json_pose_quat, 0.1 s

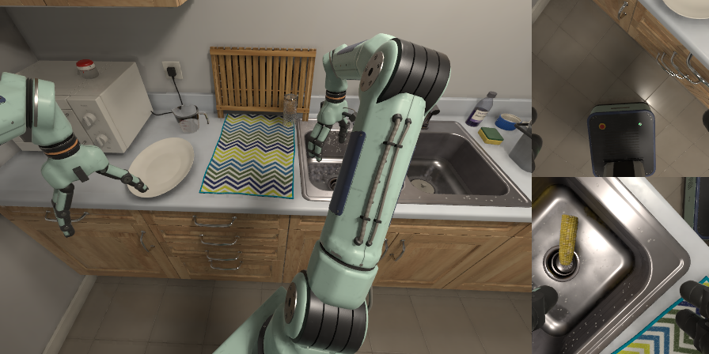R 383 -689 344, -9 -1 -100, 6 100 -1, 117, tips 0 -73 177, 15 67 178, -15 67 178. L 580 -19 404, 0 0 -100, 0 -100 0, 152, tips 0 92 177, 15 -91 178, -15 -91 178. Camera 29 -55 892, 51 -48 -71, -68 -73 0
{"right": {"position": [0.383, -0.689, 0.344], "rotation": [0.046, -0.028, -0.999, 0.004], "gripper": 0.117, "thumb": [0.000, -0.073, 0.177], "index": [0.015, 0.067, 0.178], "middle": [-0.015, 0.067, 0.178]}, "left": {"position": [0.580, -0.019, 0.404], "rotation": [0.000, 1.000, 0.000, 0.000], "gripper": 0.152, "thumb": [0.000, 0.092, 0.177], "index": [0.015, -0.091, 0.178], "middle": [-0.015, -0.091, 0.178]}}

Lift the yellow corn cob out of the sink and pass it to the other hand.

{"right": {"position": [0.362, -0.741, 0.314], "rotation": [0.061, -0.041, -0.997, 0.013], "gripper": 0.115, "thumb": [0.000, -0.070, 0.177]}}
